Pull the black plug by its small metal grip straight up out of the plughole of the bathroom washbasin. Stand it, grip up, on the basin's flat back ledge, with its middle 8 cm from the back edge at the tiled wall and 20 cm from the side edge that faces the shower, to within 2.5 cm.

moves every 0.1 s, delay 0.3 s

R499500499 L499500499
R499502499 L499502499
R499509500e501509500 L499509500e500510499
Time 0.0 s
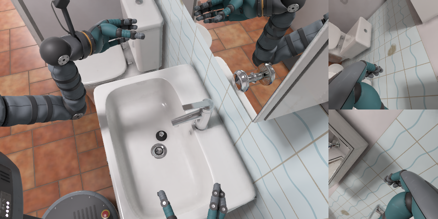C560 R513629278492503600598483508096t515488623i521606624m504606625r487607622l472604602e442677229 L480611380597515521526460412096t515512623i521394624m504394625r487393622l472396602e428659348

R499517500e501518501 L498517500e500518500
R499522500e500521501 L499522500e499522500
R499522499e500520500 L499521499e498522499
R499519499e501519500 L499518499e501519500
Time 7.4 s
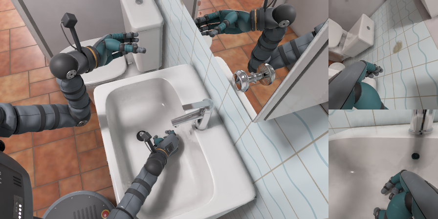C560 R498725355469572562589500545020t515523624i515571625m506543574r490540566l478539560e460671257 L480624380597515521526460412096t515512623i521394624m504394625r487393622l472396602e428672348

R480481485500494500500e508503474
R480482485500494500500
R482483487500494500500
R485487489500495501500
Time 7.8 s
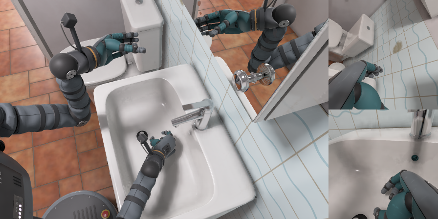C560 R493720351466572561587500549020t515523624i515571625m506543574r490540566l478539560e463673248 L480624380597515521526460412096t515512623i521394624m504394625r487393622l472396602e428672348

R489490492500497501500
R493494495
R497497497500499500500
hold
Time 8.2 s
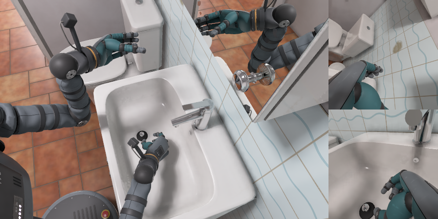C560 R486713345462572558583500556020t515523624i515571625m506543574r490540566l478539560e465674239 L480623380597515521526460412096t515512623i521394624m504394625r487393622l472396602e428672348

hold
hold
hold
R500500500
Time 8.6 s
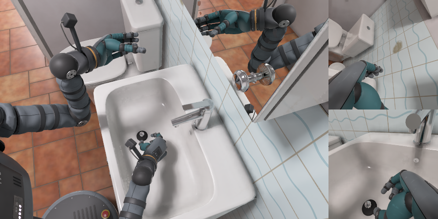C560 R484712344461572557582500557020t515523624i515571625m506543574r490540566l478539560e465674237 L480624380597515521526460412096t515512623i521394624m504394625r487393622l472396602e428672348

hold
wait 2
Re504496501
Re511488500
R500499499e515483500
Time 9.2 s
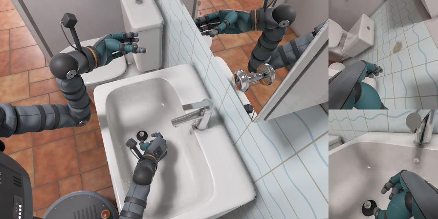C560 R485712344460572557582500557020t515523624i515571625m506543574r490540566l478539560e465673238 L480624380597515521526460412096t515512623i521394624m504394625r487393622l472396602e428672348

Re515481501
Re514481502
Re513480503
Re511481504
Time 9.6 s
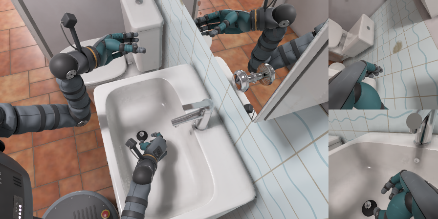C560 R484712344460572557582500557020t515523624i515571625m506543574r490540566l478539560e469669237 L480623380597515521526460412096t515512623i521394624m504394625r487393622l472396602e428672348

R499498499e509482505
Re506488504
hold
hold
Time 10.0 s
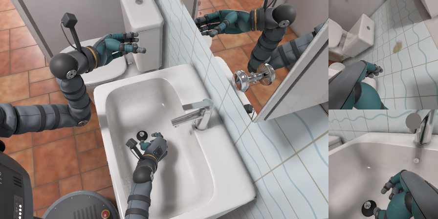C560 R485712344460572557582500557020t515523624i515571625m506543574r490540566l478539560e475660239 L480623380597515521526460412096t515512623i521394624m504394625r487393622l472396602e428672348

hold
R498501500
R495507504
R491514510
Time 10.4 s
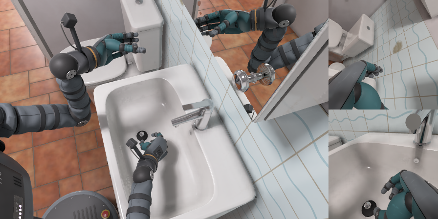C560 R485712344460572557582500557020t515523624i515571625m506543574r490540566l478539560e476659239 L480623380597515521526460412096t515512623i521394624m504394625r487393622l472396602e428672348

R488519514
R488520514501501500500
R489517512
R491513509
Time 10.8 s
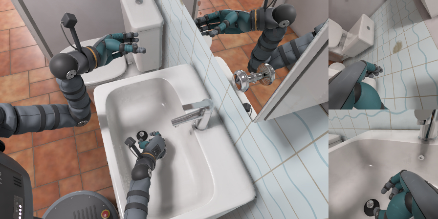C560 R482716348460572557582500557020t515523624i515571625m506543574r490540566l478539560e474661242 L480623380597515521526460412096t515512623i521394624m504394625r487393622l472396602e428672348

R494509506
R496506504
R497503502
hold
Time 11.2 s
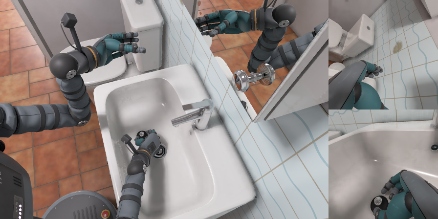C560 R478724353460572557582500557020t515523624i515571625m506543574r490540566l478539560e468667249 L480624380597515521526460412096t515512623i521394624m504394625r487393622l472396602e428672348

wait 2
Rt500506500i500494500
Rt500511500i500489500
Rt500512500i500488500
Rt500504500i500495499
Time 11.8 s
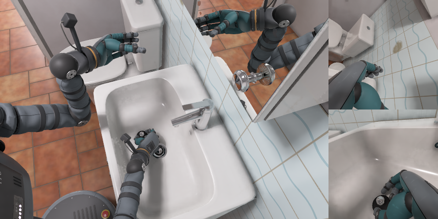C560 R478725355461572558582500557020t515523624i515571625m506543574r490540566l478539560e466668251 L480623380597515521526460412096t515512623i521394624m504394625r487393622l472396602e428672348

Rt501509497i502491496m500500498r500500498l501500498
Rt502515495i503485494m500500497r500500497
R498498498t502516495i503485495l501500497
R498494499i502485495m500500497r500500497
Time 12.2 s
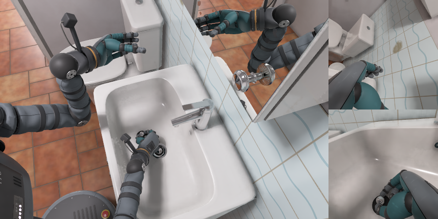C560 R478725355461572558583500556007t515531625i515563626m506543574r490540566l478539559e467668251 L480623380597515521526460412096t515512623i521394624m504394625r487393622l472396602e428672348

R499489499m500500497r500500497l501500497
R500484499m500500497
R499482498t502516495m500500497r500500497l500500498
R498480499m500500497l500500498
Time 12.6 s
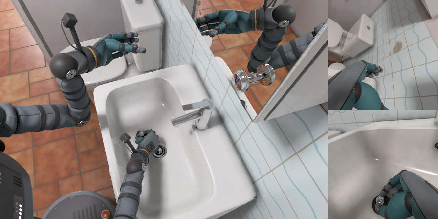C560 R477723355461572557583500556006t515532624i516561625m506544570r490540562l479539556e467667250 L480624380597515521526460412096t515512623i521394624m504394625r487393622l472396602e428672348

R499484499
Rm500500497r500501498l500501498
hold
hold
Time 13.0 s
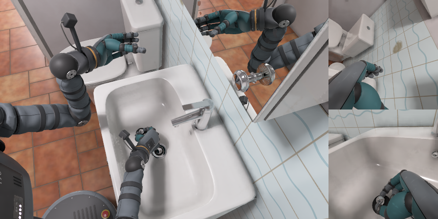C560 R478717354461572558583500556006t515532624i516561625m506544567r490540560l479539554e469665248 L480623380597515521526460412096t515512623i521394624m504394625r487393622l472396602e428672348

R501489491500503500500m500501498r500501498l500501499
R505478483500506500500
R510472476500508500500
R514469472500510500500r499501499l500501499
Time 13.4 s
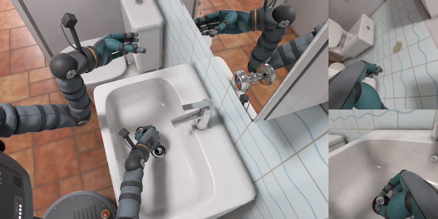C560 R478715355461572557583500556006t515532624i516562625m506544564r490541558l479540552e470665248 L480624380597515521526460412096t515512623i521394624m504394625r487393622l472396602e428672348

R519468469500512500500
R523468467500512500500
R527468468500512500500
R531470470500512500500
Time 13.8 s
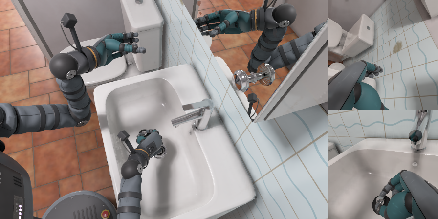C560 R483704345468572562589500546006t515532624i516562625m506545563r490542556l478541551e473664237 L480623380597515521526460412096t515512623i521394624m504394625r487393622l472396602e428672348

R536473474500513500500
R539475479500513500500
R543478485500512500500
R547482489500513500500
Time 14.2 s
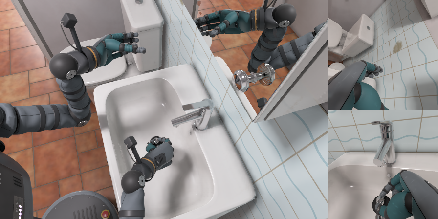C560 R495690332481572567596500528006t515532624i516562625m506545563r490542556l478542551e476659225 L480623380597515521526460412096t515512623i521394624m504394625r487393622l472396602e428672348

R548488495500513500500
R548493500500512500500
R545501504500512500500
R541507506500511499500
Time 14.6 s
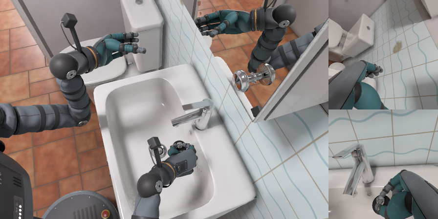C560 R518680325496572569600500506006t515532624i516562625m506545563r490542556l478542551e479652225 L480624380597515521526460412096t515512623i521394624m504394625r487393622l472396602e428672348

R529515505500507499500
R517519503500503499500
R507518501
R501512500
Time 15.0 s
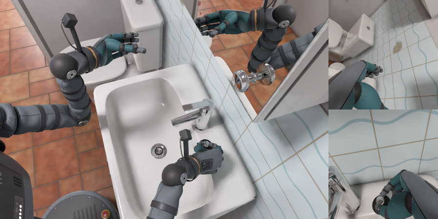C560 R538681327507572569599500489006t515532624i516562625m506545563r490542556l478542551e480651236 L480624380596515521526460412096t515512623i521394624m504394625r487393622l472396602e428672348

R499506500
hold
hold
hold
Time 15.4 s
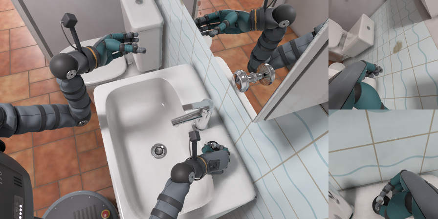C560 R542688328508572569599500488006t515532624i516562625m506545563r490542556l478542551e479652239 L480623380597515521526460412096t515512623i521394624m504394625r487393622l472396602e428672348

R498501499
R498503499
R499505498
R499505498
R499504499
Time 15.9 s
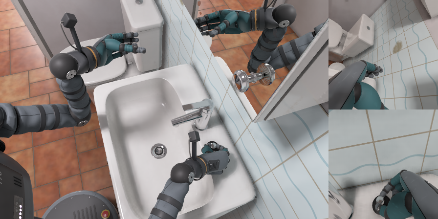C560 R542689328508572569599500488006t515532624i516562625m506545563r490542556l478542551e478653239 L480623380597515521526460412096t515512623i521394624m504394625r487393622l472396602e428672348

R499505499
R498507499500501500500
R499499499500500500500
hold
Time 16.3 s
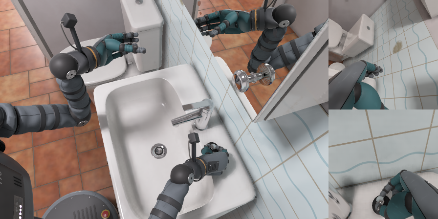C560 R542690328509572569599500488006t515532624i516562625m506545563r490542556l478542551e478653239 L480623380597515521526460412096t515512623i521394624m504394625r487393622l472396602e428672348

hold
hold
hold
hold
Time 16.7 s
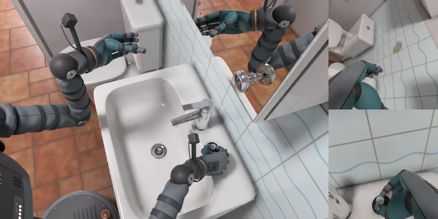C560 R542690328509572569599500488006t516532624i516562625m506545563r490542556l478542551e478653239 L480624380597515521526460412096t515512623i521394624m504394625r487393622l472396602e428672348

R498500499500501500500t501512496i502489497r500501500
Rt500504499i500496499
Rt500499500i500501500r500499500
Rt500498500r500499500
Rt500498500i500501500
Rt500498500i500502500
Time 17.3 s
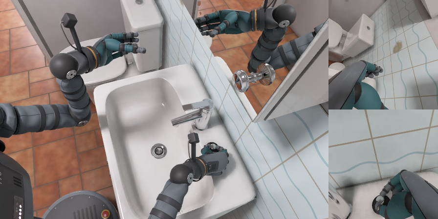C560 R542690328509572569599500487007t516532624i516563625m506545563r490543556l478542551e478654239 L480623380597515521526460412096t515512623i521394624m504394625r487393622l472396602e428672348

Rt500494500i500506500m500500502r500500501l500499501
Rt500491500i500509500r500499504l501497503
Rm500498507r500499507l500499504
Rm500498508l501499503
R499499499m500499507r500499504l501499505
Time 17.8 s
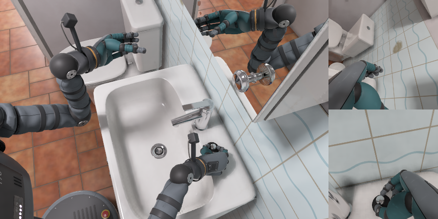C560 R542691328509572569599500487017t516525624i516569625m506545564r490541557l478541552e478654239 L480624380597515521526460412096t515512623i521394624m504394625r487393622l472396602e428672348

Rm500501505r500499503l501499504
R499498498t500497500i500503500r500500502l500500504
R498493494t500491500i500508500r500500502l500500502
R496487489t500489500i500510500
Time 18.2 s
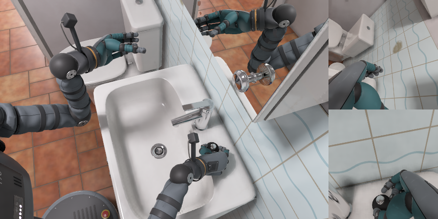C560 R542691328509572569599500487022t515521624i516573625m506543572r490540563l479539556e478654239 L480623380597515521526460412096t515512623i521394624m504394625r487393622l472396602e428672348

R494481485r500500501
R492476483
R490472481
R488471481
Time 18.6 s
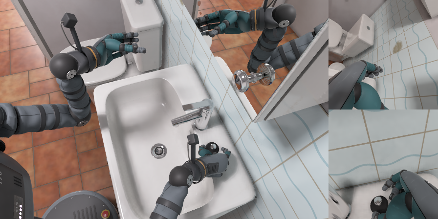C560 R541687325509572569599499487035t515512624i516582625m506544574r490540566l479539559e479653236 L480623380597515521526460412096t515512623i521394624m504394625r487393622l472396602e428672348

R487474484
R488478487
R490483490
R493486493
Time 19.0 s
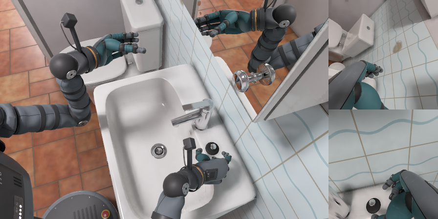C560 R537675317510572569599499487039t515510624i516584625m506544574r490540566l479539559e480649226 L480623380597515521526460412096t515512623i521394624m504394625r487393622l472396602e428672348

R496492497
hold
hold
R499500499
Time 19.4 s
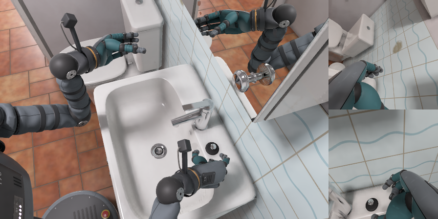C560 R533668313509572569599500487039t515510624i516584625m506544574r490540566l479539559e481646220 L480623380597515521526460412096t515512623i521394624m504394625r487393622l472396602e428672348

hold
hold
hold
hold
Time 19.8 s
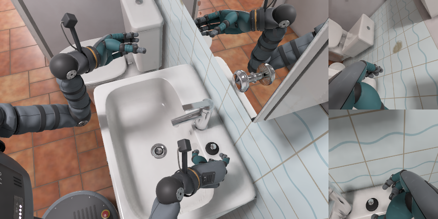C560 R533668313509572569599500487039t515510624i516584625m506544574r490540566l479539559e481646220 L480623380597515521526460412096t515512623i521394624m504394625r487393622l472396602e428672348

hold
hold
hold
hold
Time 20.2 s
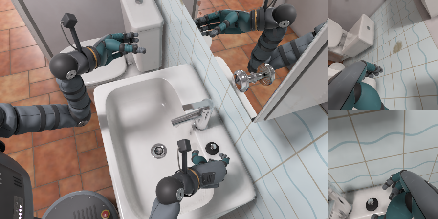C560 R533668313509572569599500487039t515510624i516584625m506544574r490540566l479539559e481646220 L480623380597515521526460412096t515512623i521394624m504394625r487393622l472396602e428672348

done
